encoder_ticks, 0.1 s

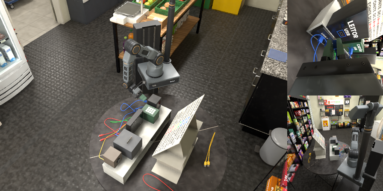R joints 70 43 133 77 69 -67, 310 -186 143, 78 50 -37, 48 -10 87, 12. Torso joints 520. Base. Camera 1545 -642 1535, -66 24 -72, 33 94 1
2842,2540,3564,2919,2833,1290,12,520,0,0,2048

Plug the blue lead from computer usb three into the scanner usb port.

2854,2561,3589,2995,2879,1199,0,520,0,0,2048
